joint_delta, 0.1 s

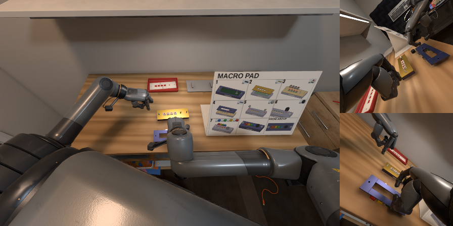R joints 54 27 -95 125 5 -87 93, 358 110 55, 9 3 -100, 92 38 9, 9, tips 17 28 108, 26 64 109, 6 43 75, -13 40 67. L joints -16 42 10 122 88 -68 -52, 439 276 63, 15 -27 -95, -48 82 -31, 0, tips 24 -43 81, 23 -47 124, 6 -44 75, -13 -40 67. Torso joints 633. Head 22 56. Camera 116 27 595, 52 21 -83, 37 -93 0

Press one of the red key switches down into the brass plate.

R499500500501501498500500t500500500i500500500m500500500r500500500 L508473485502512518480500t500499500i500500500m500500501r500500500
